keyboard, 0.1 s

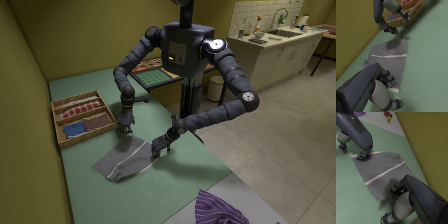R -201 659 680, 3 98 19, -18 20 -96, 46, tips 13 -5 124, 21 56 125, 4 56 126, -13 57 122, -28 77 110. L -30 717 574, 4 100 4, 99 -5 11, 36, tips 14 -3 124, 21 -55 125, 4 -54 124, -12 -56 122, -28 -76 109. Base. Camera 732, 1 61 79, 100 -2 0

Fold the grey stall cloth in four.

R> d3 f9 s7
